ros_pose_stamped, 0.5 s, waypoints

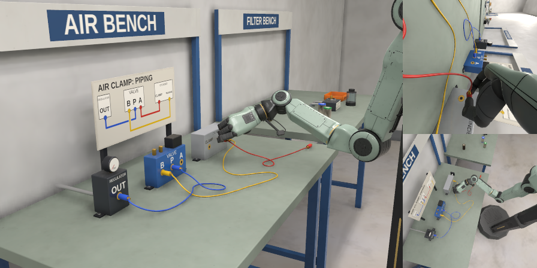R 468 473 78, 58 59 -56, -69 72 6, 3, tips 22 39 128, 24 67 131, 8 54 76, -13 52 67. Base. Camera -975 743 500, 96 -13 -26, -14 -99 -2
pose: {position: {x: 0.4679, y: 0.4732, z: 0.0777}, orientation: {x: -0.315, y: 0.826, z: 0.197, w: 0.424}}
gripper: {position: 0.0026}
thumb: {thumb_x: 0.0225, thumb_y: 0.0388, thumb_z: 0.1281}
index: {index_x: 0.0245, index_y: 0.0671, index_z: 0.1312}
middle: {middle_x: 0.0082, middle_y: 0.0538, middle_z: 0.0758}
ring: {ring_x: -0.0133, ring_y: 0.0518, ring_z: 0.0670}
base: {forward: 0.0000, left: 0.0000, turn_left: 0.000}

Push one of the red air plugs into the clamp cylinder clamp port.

pose: {position: {x: 0.4675, y: 0.4906, z: 0.0759}, orientation: {x: -0.376, y: 0.800, z: 0.226, w: 0.409}}
gripper: {position: 0.0000}
thumb: {thumb_x: 0.0220, thumb_y: 0.0433, thumb_z: 0.1267}
index: {index_x: 0.0260, index_y: 0.0596, index_z: 0.1262}
middle: {middle_x: 0.0083, middle_y: 0.0530, middle_z: 0.0764}
ring: {ring_x: -0.0133, ring_y: 0.0511, ring_z: 0.0675}
base: {forward: 0.0001, left: 0.0000, turn_left: 0.000}
